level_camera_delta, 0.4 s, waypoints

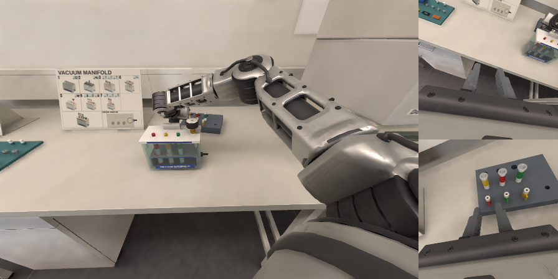R -126 306 592, 12 65 75, 99 -1 -16, 28. L -401 134 37, -14 62 77, 98 0 18, 32. Base. Head -35 36. Camera 394, 0 59 81, 100 0 0

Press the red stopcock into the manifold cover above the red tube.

R502506509500500500500 L500500499500500500500 B500500500
